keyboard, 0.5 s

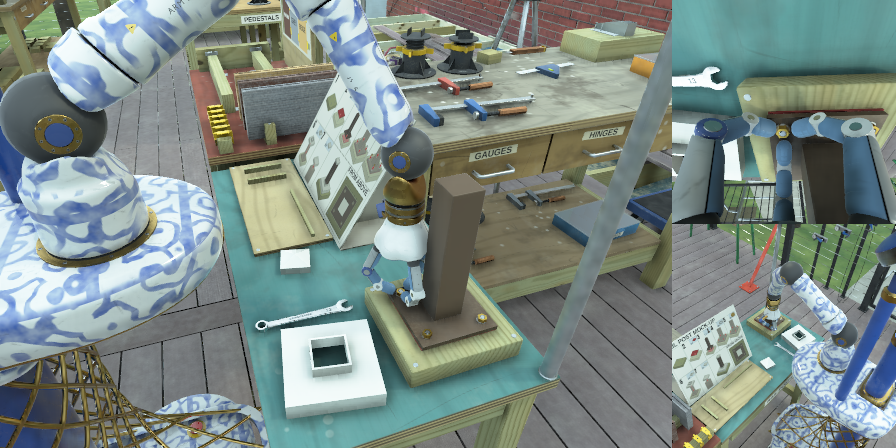R 102 537 561, 3 100 -8, 97 -5 -23, 20, tips 0 -18 133, 16 9 132, -15 9 133. Base. Camera 1349, -1 57 82, 100 2 0

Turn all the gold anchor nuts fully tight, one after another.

> a1 w1 q2 l3 x20 thumb 0 4 0 index -6 -4 0 middle 4 -2 0
